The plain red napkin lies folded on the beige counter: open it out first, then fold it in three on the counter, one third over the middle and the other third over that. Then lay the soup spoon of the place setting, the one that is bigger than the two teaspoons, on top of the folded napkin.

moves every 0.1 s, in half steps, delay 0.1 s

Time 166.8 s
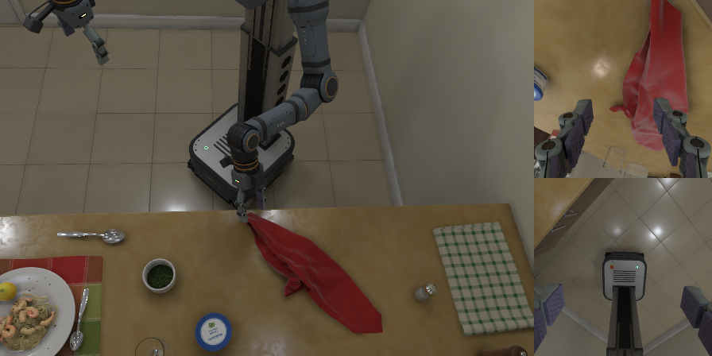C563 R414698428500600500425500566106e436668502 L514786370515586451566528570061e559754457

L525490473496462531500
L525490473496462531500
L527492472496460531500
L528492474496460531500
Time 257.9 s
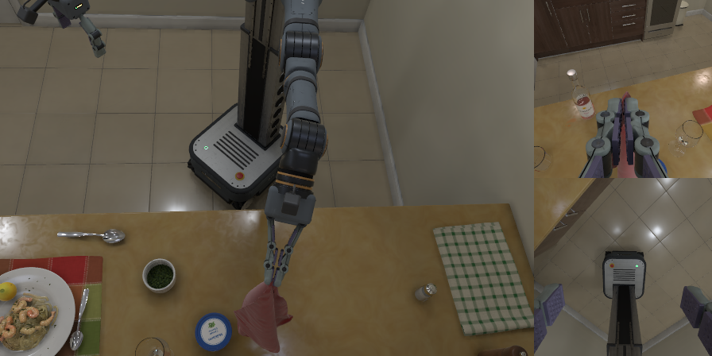C563 R414692428500600501425500566106e436662502 L518683298483549414402498518003e534685423

L500498508506476542500
L500498508506476542500
L500498508506476542500
L500496508506476542500
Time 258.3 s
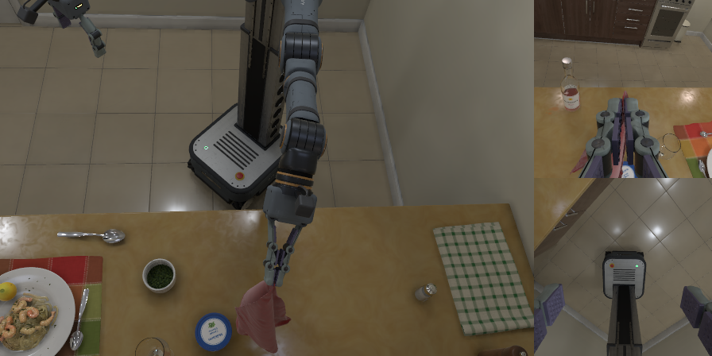C563 R414692428500600501425500566106e436662502 L518683298484548414403476505002e534686423

L500496510506476542500
L500496510506476542500
L500496510506478540500
L502496508506478540500
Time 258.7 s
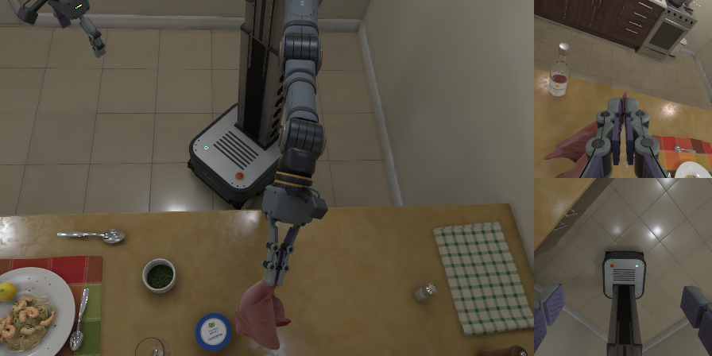C563 R414692428500600501425500566106e436662502 L518683298484548413411456492002e534687423

L502498508506476540500
L502498508506476540500
L500498508507478537500
L500498508506482533500
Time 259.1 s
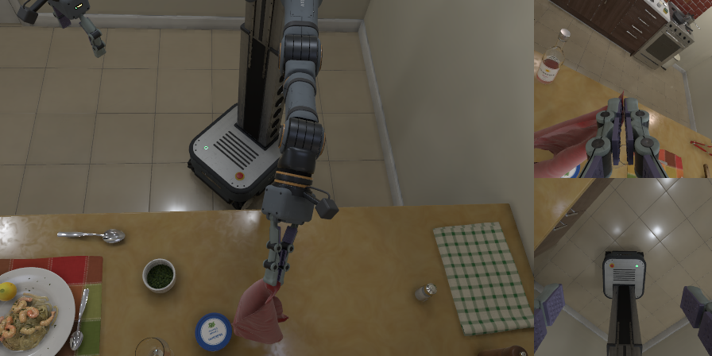C563 R414692428500600501425500566106e436662502 L518683298485547413423439480002e534687423

L500496508505484527500
L500496508502488520500
L500496508500492512500
hold
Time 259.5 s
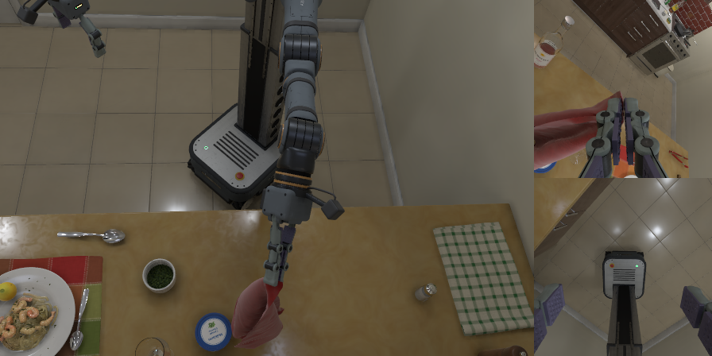C563 R414692428500600501425500566106e436662502 L518683298485548413436429472002e533687423

hold
L500498508500500502500
hold
hold
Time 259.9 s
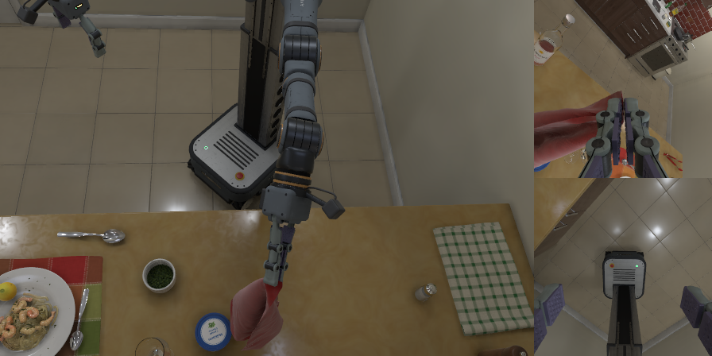C563 R414692428500600501425500566106e436662502 L518683298486547413438427471003e533687423

hold
hold
hold
hold
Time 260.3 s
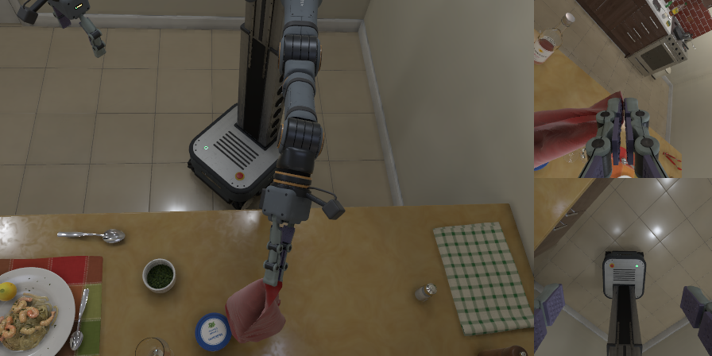C563 R414692428500600501425500566106e436662502 L518683298485547413439427471002e533687423

hold
hold
hold
hold
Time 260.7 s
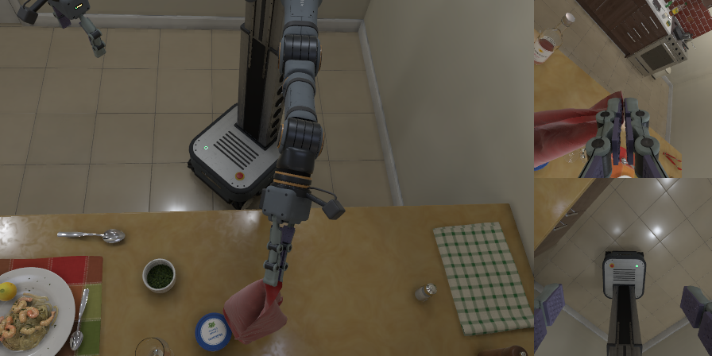C563 R414692428500600501425500566106e436662502 L518683298485547413439427471003e533687423

hold
hold
hold
hold
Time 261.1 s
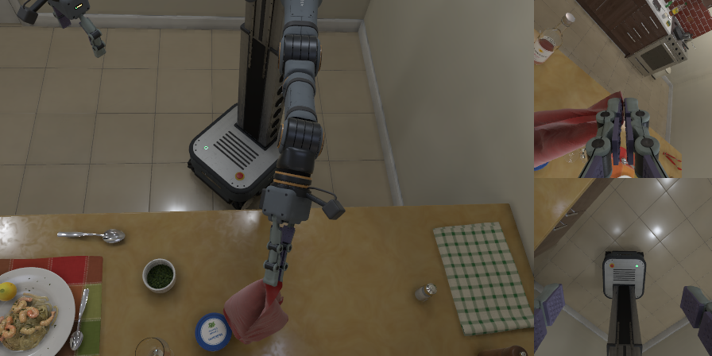C563 R414692428500600501425500566106e436662502 L518683298485547413439427471002e533687423

hold
hold
hold
hold
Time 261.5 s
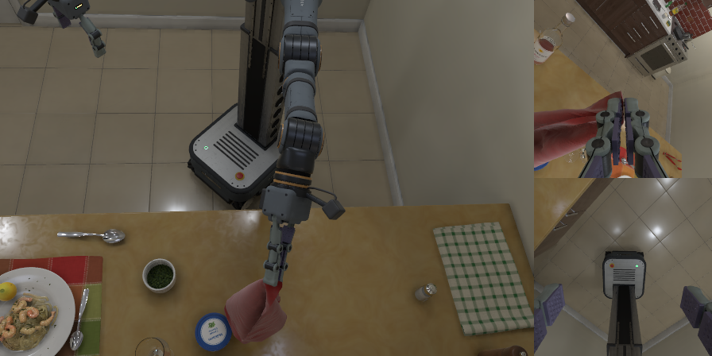C563 R414692428500600501425500566106e436662502 L518683298485547413439427471003e533687423

hold
hold
hold
hold
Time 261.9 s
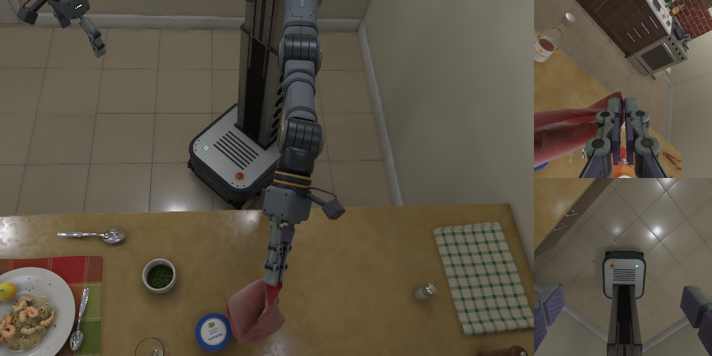C563 R414692428500600501425500566106e436662502 L518683298485547413439427471002e533687423

hold
hold
hold
hold
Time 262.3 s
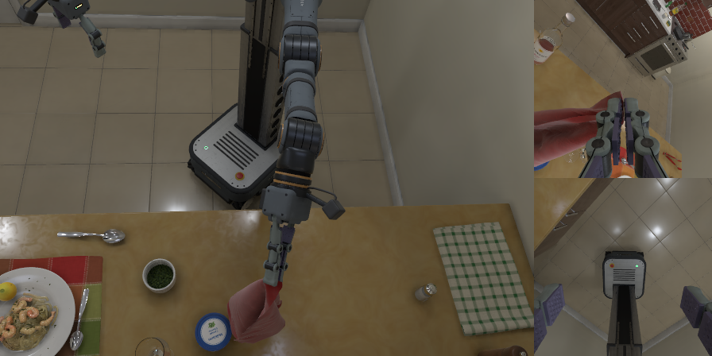C563 R414692428500600501425500566106e436662502 L518683298485547413439427471003e533687423

hold
hold
hold
hold
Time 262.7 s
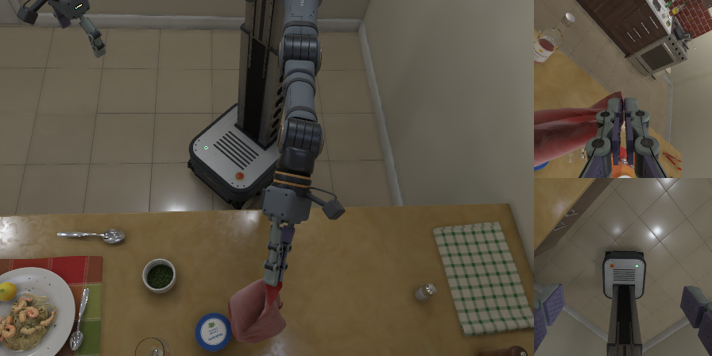C563 R414692428500600501425500566106e436662502 L518683298485547413439427471002e533687423

hold
hold
hold
hold
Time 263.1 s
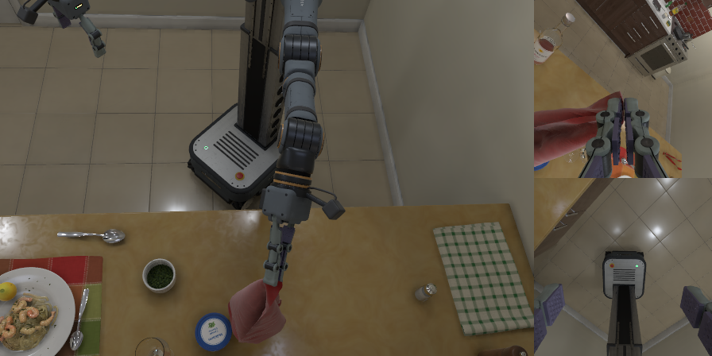C563 R414692428500600501425500566106e436662502 L518683298485547413439427471003e533687423

hold
hold
hold
hold
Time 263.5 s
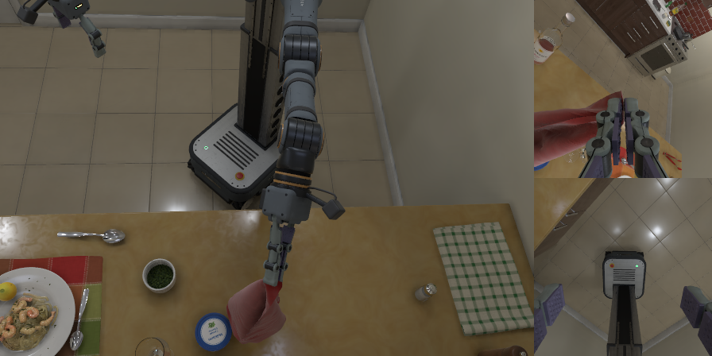C563 R414692428500600501425500566106e436662502 L518683298485547413439427471002e533687423

hold
hold
hold
hold
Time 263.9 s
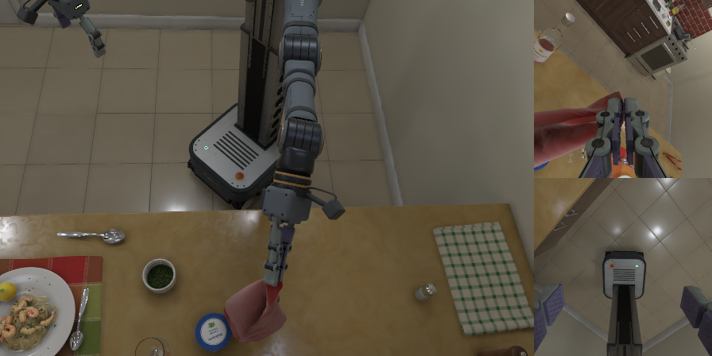C563 R414692428500600501425500566106e436662502 L518683298485547413439427471003e533687423

hold
hold
hold
hold
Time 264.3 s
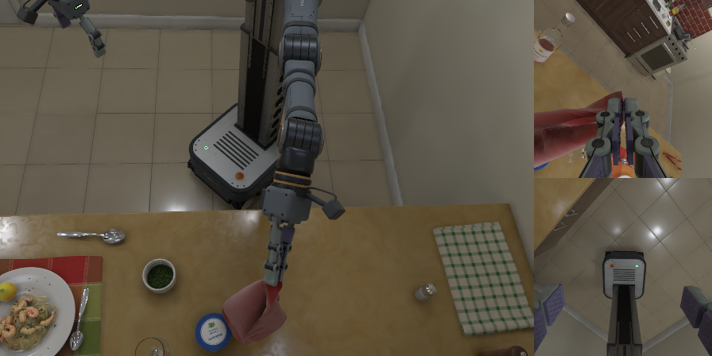C563 R414692428500600501425500566106e436662502 L518683298485547413439427471002e533687423

hold
hold
hold
hold
